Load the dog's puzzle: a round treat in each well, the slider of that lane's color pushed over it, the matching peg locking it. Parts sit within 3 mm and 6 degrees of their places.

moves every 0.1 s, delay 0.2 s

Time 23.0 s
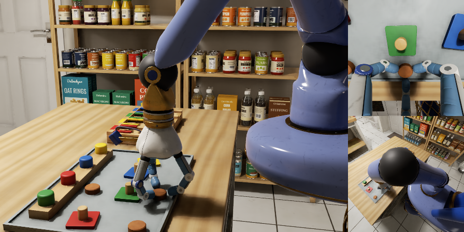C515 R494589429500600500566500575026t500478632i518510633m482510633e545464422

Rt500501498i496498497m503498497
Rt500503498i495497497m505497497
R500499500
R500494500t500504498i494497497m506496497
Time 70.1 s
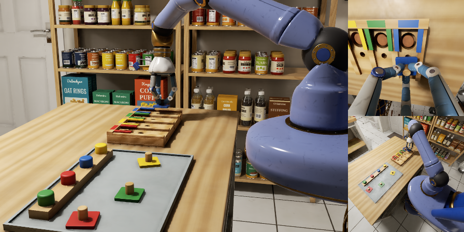C515 R491574574498599487565511575011t500488646i512507646m487508646e525486512

hold
R499505499500501500500t500514493i478491487m521490487
R499510499500502499500
R499511499
R500509501
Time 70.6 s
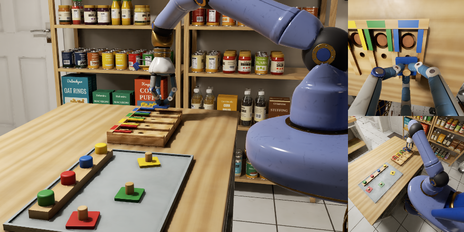C515 R490575573498599487566511574011t500488646i512507646m487508646e524487512

R501506503
R501504504501500500500
R500503502504500499500
R499503500508500498500
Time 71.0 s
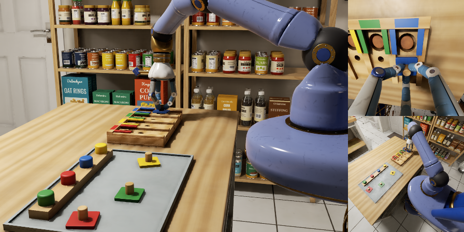C515 R490579574499599487567510574011t500488646i512507646m487508646e524489513

R498503499509500498500
R496503498509500499500
R493502499506500499500
R489501501
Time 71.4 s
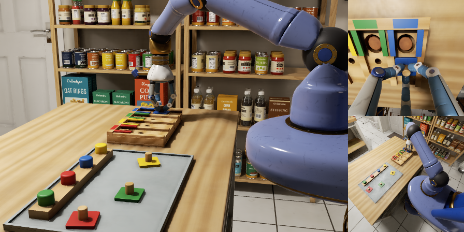C515 R490580574501600497567502574011t500488646i511507646m486507646e521487506

R485501503
R481501503
R480501504
R482501504
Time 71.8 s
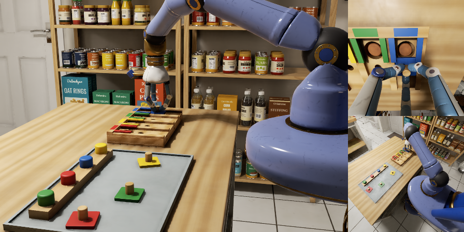C515 R484580574502600501567498574011t500488646i511507646m486508646e519491507

R486501503
R490501502
R493501501
R496501501t500510495i484494491m517493491
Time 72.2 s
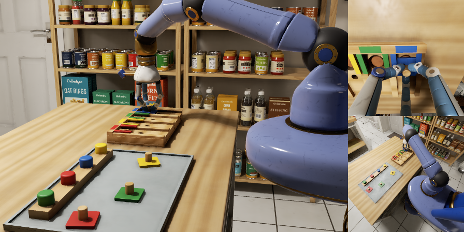C515 R478580576502600501567498574011t500488646i511507646m486508646e519496509

R498500501t500503498i494498497m506497497
R500500500t500499500i501500500m499500500
Rt500499500i501500500m499500500
Rt500498500i501501500m499501500
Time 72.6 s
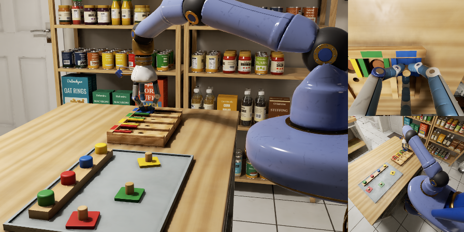C515 R476580576502600501567498574013t500488646i512507646m485508647e519497510

Rt500498500i501501500m499501500
R500499500t500493500i504503500m496503500
Rt500493500i506503499m495503499
Ri504502500m497502500
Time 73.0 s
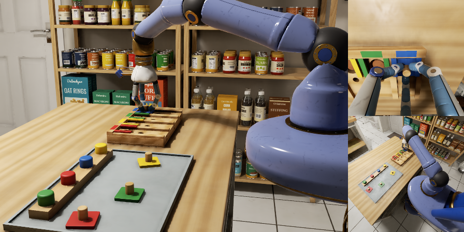C515 R476580576501600501567498574019t500484646i515509647m483509647e519497510

Rt500496501m500501500
Rt500496501m501500500
R500498500t500496501
R500489500t500495501
R500479497t500493501i503502500m498501500
